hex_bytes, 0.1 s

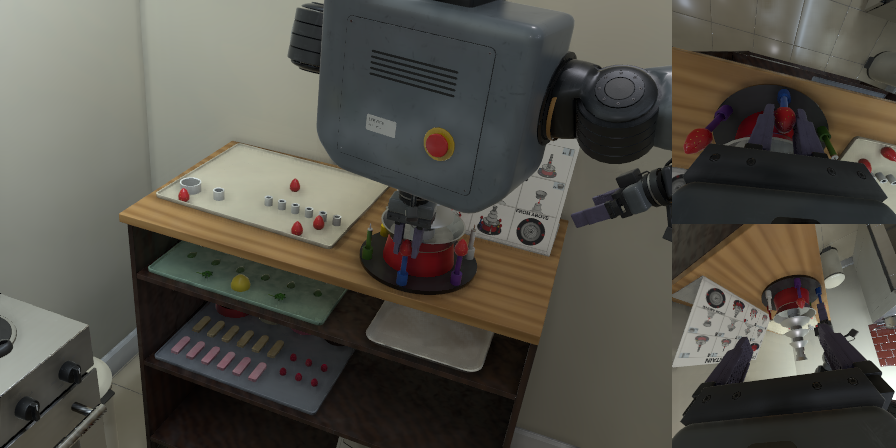R 542 591 1178, -58 64 50, -65 0 -76, 94. L 209 760 1272, 0 100 0, -94 0 34, 29. Base. Camera 861, 4 49 87, 100 -7 0

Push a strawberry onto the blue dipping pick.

8008008008008008000008018067F780080080072E800800800
